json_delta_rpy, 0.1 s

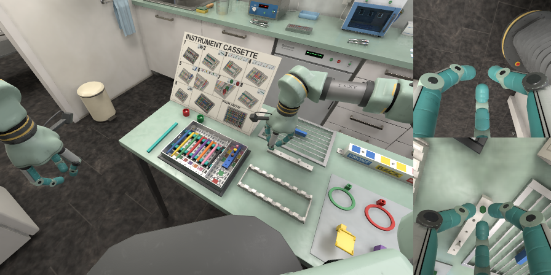R 473 -332 51, -1 -1 -100, 70 -71 0, 19, tips 0 -18 147, 15 9 147, -15 9 147. L 419 290 144, 0 -1 -100, -4 -100 1, 20, tips 0 18 146, 16 -9 147, -15 -9 147. Base. Head -11 49. Camera 102 -16 567, 65 -13 -75, -20 -98 0

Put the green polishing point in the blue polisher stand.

{"right": {"position": {"x": -0.5, "y": -0.1, "z": -0.8}}}
